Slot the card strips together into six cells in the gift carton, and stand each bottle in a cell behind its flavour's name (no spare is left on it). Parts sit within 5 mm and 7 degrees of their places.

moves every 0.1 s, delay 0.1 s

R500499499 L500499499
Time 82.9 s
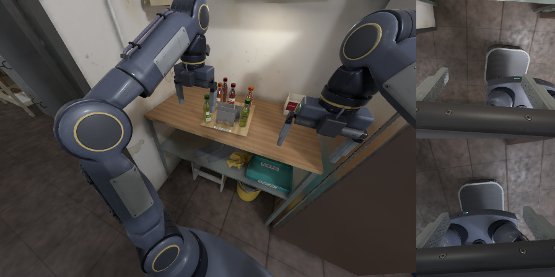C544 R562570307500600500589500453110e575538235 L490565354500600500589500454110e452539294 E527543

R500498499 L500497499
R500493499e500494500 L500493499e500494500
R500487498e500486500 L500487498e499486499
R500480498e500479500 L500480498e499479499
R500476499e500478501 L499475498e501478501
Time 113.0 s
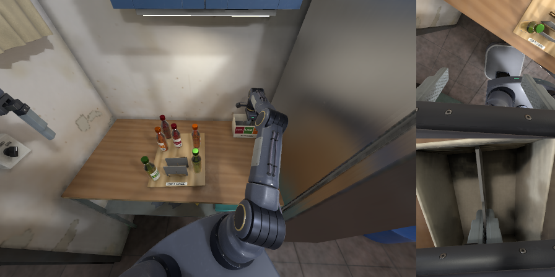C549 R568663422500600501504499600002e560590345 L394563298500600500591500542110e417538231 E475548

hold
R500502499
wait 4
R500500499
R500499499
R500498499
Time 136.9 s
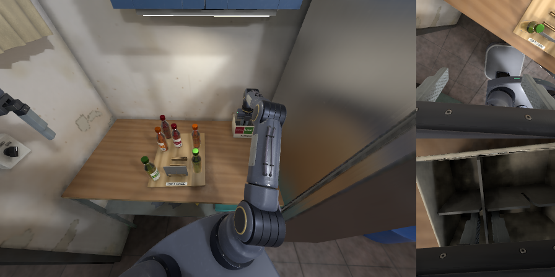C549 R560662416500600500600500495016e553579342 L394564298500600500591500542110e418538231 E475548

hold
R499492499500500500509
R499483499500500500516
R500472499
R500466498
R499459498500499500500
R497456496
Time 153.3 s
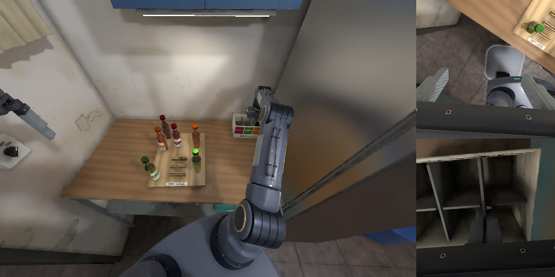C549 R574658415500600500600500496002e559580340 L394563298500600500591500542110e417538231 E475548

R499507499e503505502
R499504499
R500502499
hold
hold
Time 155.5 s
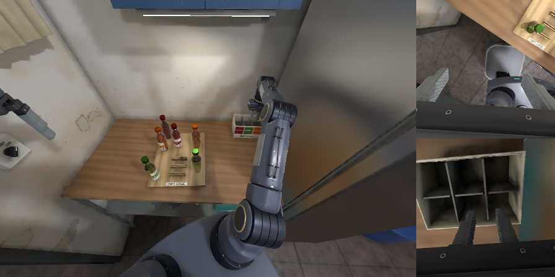C549 R573642415500600500600500496030e558575338 L394563298500600500591500542110e417538231 E475548

R465474484506501499500
R462476483507501500506
R461477483507501500500
R462478483507501499507
R460477482507501500500
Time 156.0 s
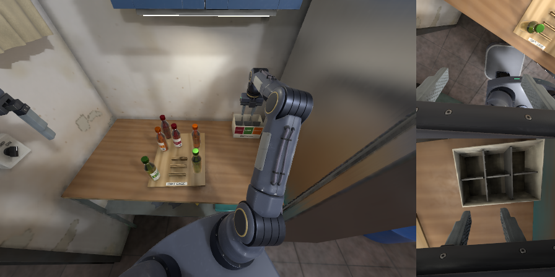C549 R556629408501599511600500494043e553557324 L394563298500600500591500542110e418538231 E475548

R459477482507502500500
R458483483506502500500
R456489483505501500500
R456495484505501499500
R455497484505501499500
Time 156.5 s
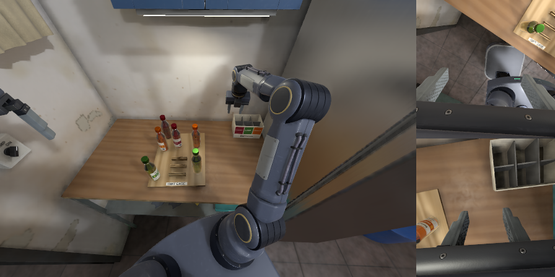C549 R535620400502597523600500491050e549546312 L394564298500600500591500542110e418538231 E475548

R455499484505501500500
R455499484505501500500
R456499485506501500500
R456499485506501500500
R455499484505501500500
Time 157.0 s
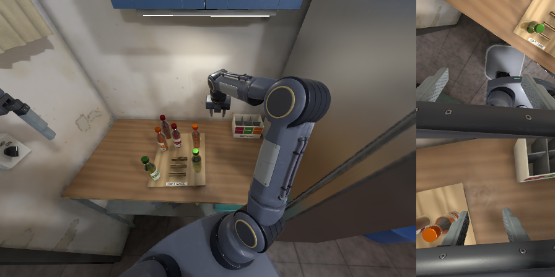C549 R511619393504595532599499489050e543543307 L394564298500600500591500542110e418538231 E475548

R454499484505501499500
R455500485505501499500
R459504487505501500500
R471516493
R483529499502500500500
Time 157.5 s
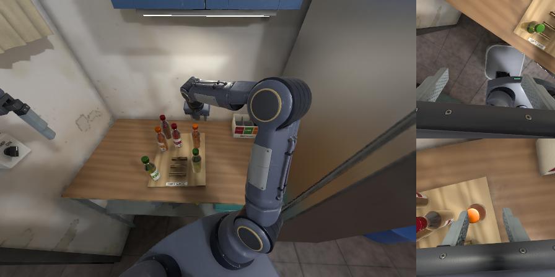C549 R488620386506591540599499487050e534542306 L394564298500600500591500542110e418538231 E475548

R494534504
R499533506
R502526505
R502517503e497506510
R501507500
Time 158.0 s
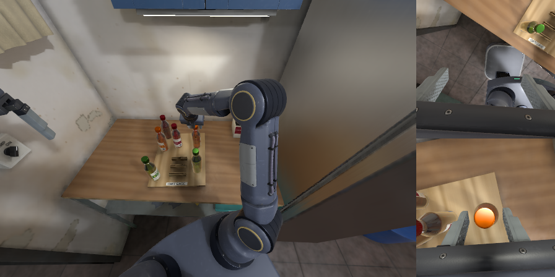C549 R484635388506591542599499487050e526545311 L394564298500600500591500542110e418538231 E475548

hold
hold
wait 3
R501500500
hold
hold
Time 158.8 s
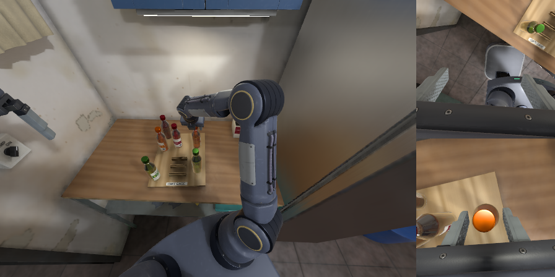C549 R484637388506591542599499487050e526546313 L394564298500600500591500542110e418538231 E475548

hold
R500499499500500500490
R499499499500500500460
R499499499500500500460
R500499499500500500460
R501499500500500500462
hold
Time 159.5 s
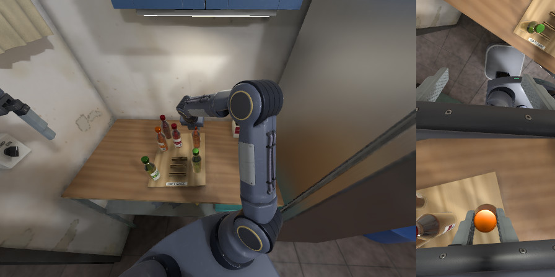C549 R484637388506591542599499487025e526546313 L394564298500600500591500542110e418538231 E475548

hold
hold
hold
R501493499
R501485498
R500473498
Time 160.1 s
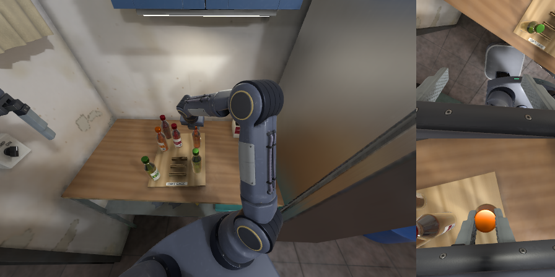C549 R484636388506591542599499487025e526546313 L394564298500600500591500542110e418538231 E475548

R501466497
R504461499
R509463502
R518468508
R527476511
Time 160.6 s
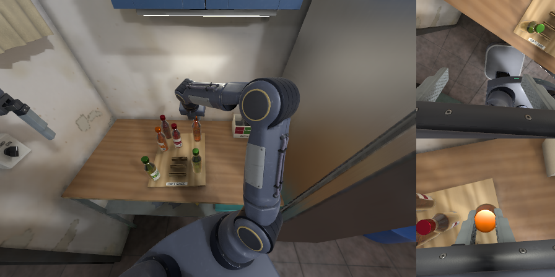C549 R486619389506591542599499487025e531543308 L394564298500600500591500542110e418538231 E475548

R533482514
R536484514
R537486515
R539485516
R539486515
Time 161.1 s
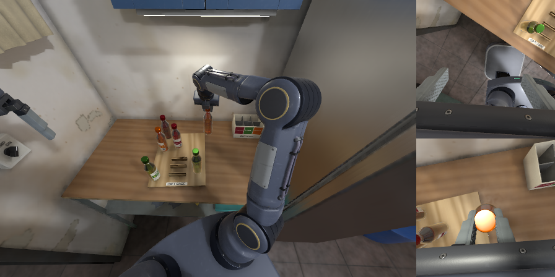C549 R501612395506591542599499487025e539542306 L394564298500600500591500542110e418538231 E475548

R538485514
R538487514501501500500
R538488514
R539492514
R539495514
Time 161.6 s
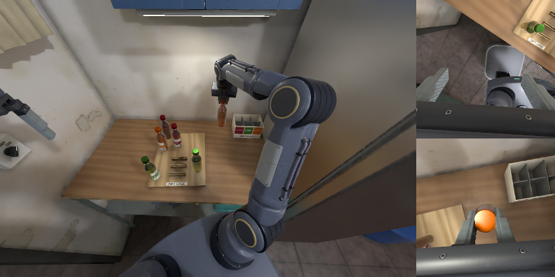C549 R523605404506591542599500486025e546543306 L394564298500600500591500542110e418538231 E475548

R539497515
R539497516
R538498516
R540498517
R540499516
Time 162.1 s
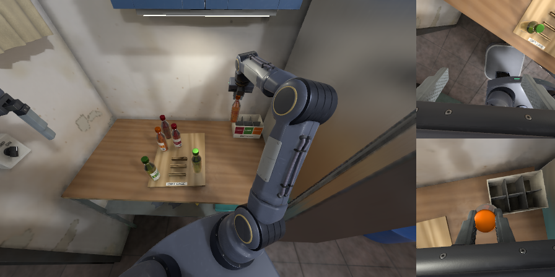C549 R543605412506591542599500486025e550545310 L394564298500600500591500542110e418538231 E475548

R540499516
R539498515
R540498515
R539498514
R540499515
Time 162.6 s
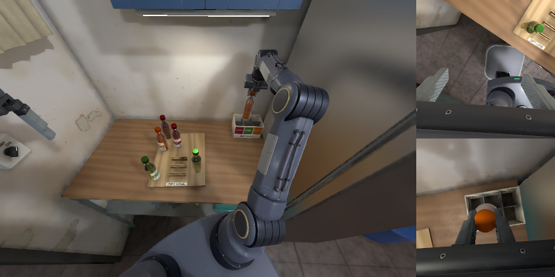C549 R563605421506591542599500486025e554551317 L394564298500600500591500542110e417538231 E475548

R537499514
R535500513
R526504509
R520509506
R510510503
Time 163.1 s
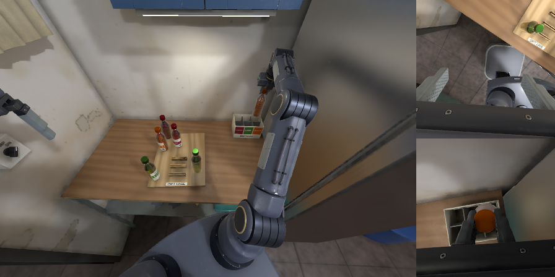C549 R580607428506591542599500486025e559561326 L394564298500600500591500542110e417538231 E475548

R504506500
R500503498
hold
hold
R499497498
hold
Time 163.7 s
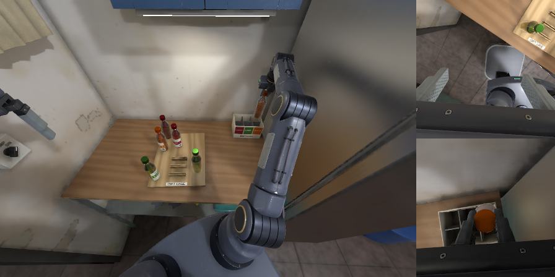C549 R583611429506591542599500486025e560563328 L394564298500600500591500542110e417538231 E475548

hold
R499497498
R498497497
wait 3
R500499499
R500500500
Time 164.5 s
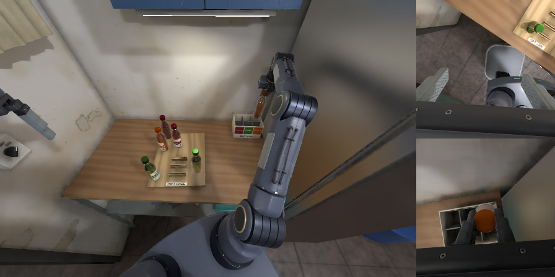C549 R582610428506590542599500486025e560562327 L394564298500600500591500542110e417538231 E475548

R500502501
R499503501
R499504500
R500505499
R500506498499500500500
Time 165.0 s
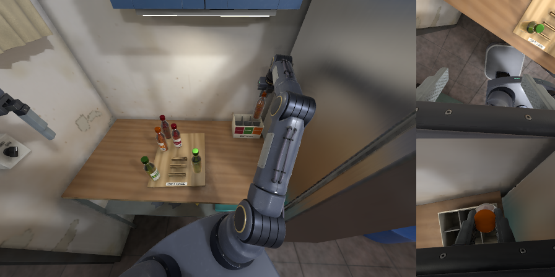C549 R582613430506590542599500486025e560563328 L394564298500600500591500542110e417538231 E475548

R499506498
R499506499
R499506499
R500505498
R500504498
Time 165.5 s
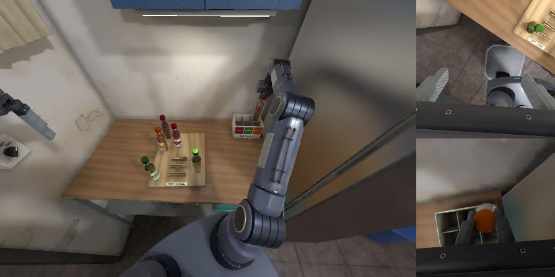C549 R582617430506591541599500486025e560564329 L394564298500600500591500542110e417538231 E475548

R500503498
R499501498
R499499498
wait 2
R499501498
R499506498
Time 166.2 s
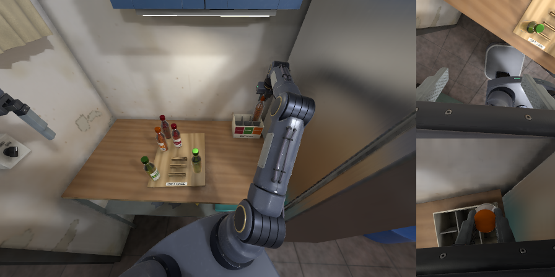C549 R582619430506591541599500486025e561564329 L394564298500600500591500542110e417538231 E475548

R499511498
R500515498
R500519498
R499521497
R499521497
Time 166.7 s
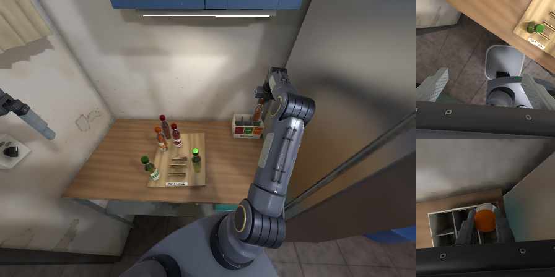C549 R582626430506591541599500486025e561565329 L394564298500600500591500542110e417538231 E475548

R500520498
R500519498
R499516498
R499510498
R500506498
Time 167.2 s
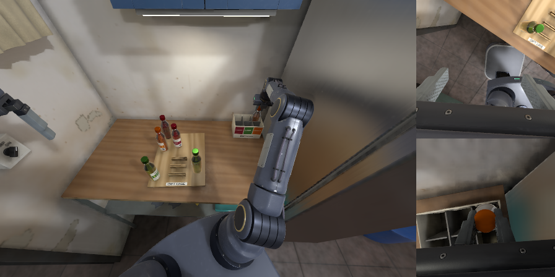C549 R582638430506591541599500486025e562567331 L394564298500600500591500542110e417538231 E475548

hold
hold
hold
R500503499500500500519
hold
hold
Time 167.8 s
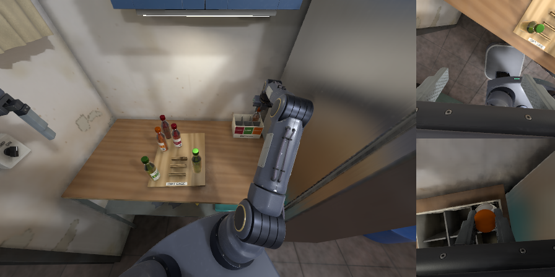C549 R582639430506591542599500486025e562567331 L394564298500600500591500542110e418538231 E475548

hold
hold
hold
hold
hold
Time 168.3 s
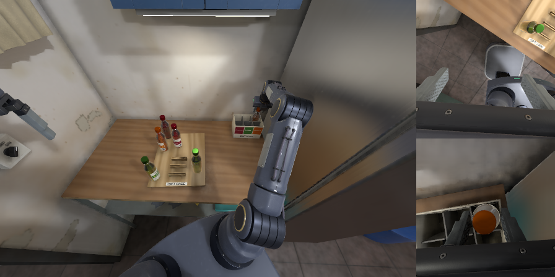C549 R582640430506591542599500486044e562567331 L394564298500600500591500542110e417538231 E475548

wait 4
R500499499
hold
hold
hold
R499492497
R499483496
R499471494
R498464492
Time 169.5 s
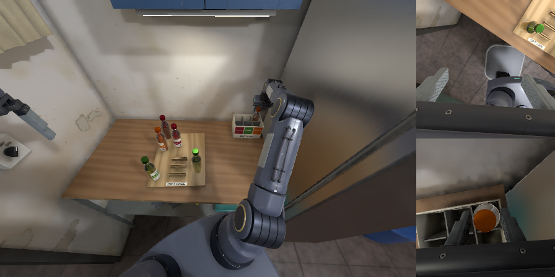C549 R582637429506591542599500486044e562566330 L394564298500600500591500542110e417538231 E475548

R495462488500499500500
R489465483500498500500
R480478477500497500500
R471489471500497500500
R465496467500496500500
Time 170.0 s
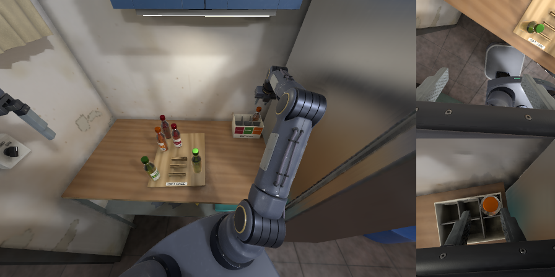C549 R577621423505591542599500488044e560556322 L394564298500600500591500542110e417538231 E475548

R464498465500495500503
R464499465500495500500
R463498466500496500500
R464498468499496500500
R463499467499495500500
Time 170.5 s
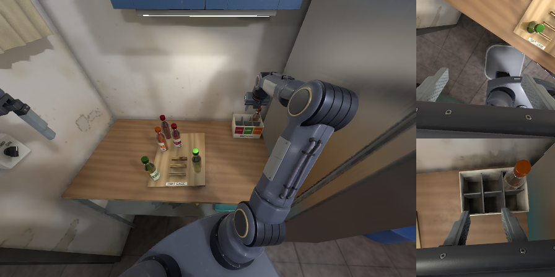C549 R559620406502590543600499496047e558545306 L394564298500600500591500542110e417538231 E475548

R463500467500495500500
R462500467500496501500
R463499466500496501500
R464499465499495500503
R465499465499495500500
